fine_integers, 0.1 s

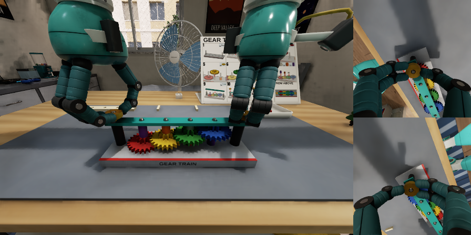R 377 -113 78, 0 0 -100, -90 44 0, 19, tips 0 -22 129, 12 13 130, -12 15 130. L 377 110 78, 0 1 -100, 90 -44 -1, 19, tips 0 23 129, 12 -14 131, -12 -13 131. Base. Head 0 26. Camera 191 0 170, 90 0 -44, 0 -100 0
37708,-11304,7778,16644,-26636,27,1910,0,-2219,12950,1152,1338,13009,-1151,1464,13049,37664,10994,7844,-26562,-16642,4,1926,0,2265,12928,1152,-1446,13111,-1151,-1296,13063,0,0,0,14,4513

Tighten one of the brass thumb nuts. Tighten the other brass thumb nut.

37807,-11204,7778,9312,-29992,24,424,0,-1364,12606,1151,700,12699,-1152,705,12723,37766,10986,8044,-29996,-9352,48,421,0,1528,12564,1151,-639,12710,-1151,-734,12762,3,-7,0,32,4499
